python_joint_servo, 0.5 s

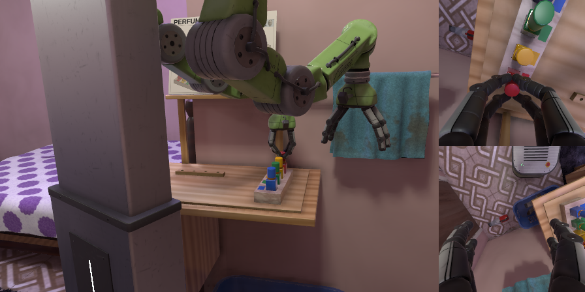R joints 6 -25 75 65 120 148 23, 459 -236 238, 2 0 -100, -1 100 0, 126, tips 18 -74 147, 18 74 147, -18 74 147, -18 -74 147. L joints -11 40 6 44 146 107 107, 630 91 115, 0 0 -100, -65 76 0, 0, tips 18 8 147, 18 -7 148, -18 -8 147, -18 9 148. Torso joints 826. Base. Camera -461 -593 472, 72 65 -24, 66 -75 -4
right.servo_j([0.101, -0.440, 1.302, 1.134, 2.087, 2.592, 0.401])
right.gripper.move(0.126)
right.move_thumb(0.018, -0.074, 0.147)
right.move_index(0.018, 0.074, 0.147)
right.move_middle(-0.018, 0.074, 0.147)
right.move_ring(-0.018, -0.074, 0.147)
left.servo_j([-0.193, 0.693, 0.098, 0.761, 2.541, 1.875, 1.868])
left.gripper.move(0.000)
left.move_thumb(0.018, 0.008, 0.147)
left.move_index(0.018, -0.007, 0.148)
left.move_middle(-0.018, -0.008, 0.147)
left.move_ring(-0.018, 0.009, 0.148)
torso.move(0.826)
base.move(0.000, 0.000, 0.000)

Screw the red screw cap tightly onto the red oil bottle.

left.servo_j([-0.191, 0.670, 0.163, 0.704, 2.552, 1.859, 0.843])
left.move_thumb(0.019, -0.016, 0.134)
left.move_index(0.018, 0.028, 0.125)
left.move_middle(-0.018, 0.026, 0.126)
left.move_ring(-0.018, -0.026, 0.126)
